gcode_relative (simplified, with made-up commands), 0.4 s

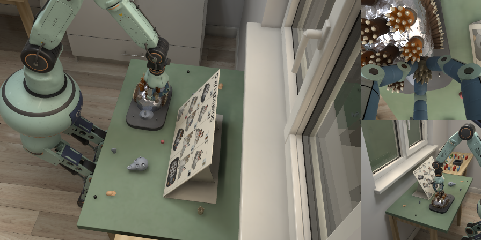R 373 42 106, -7 8 -99, 65 -75 -11, 18, tips 0 -13 145, 16 7 146, -18 10 146. Base. Camera 583 -962 1210, -7 62 -78, 99 13 2

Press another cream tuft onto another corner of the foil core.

G91 G1 X0.0 Y-1.5 Z3.6 A4.8 B4.1 C0.1 S17.5
M100 (thumb) 0.0 -1.0 0.3
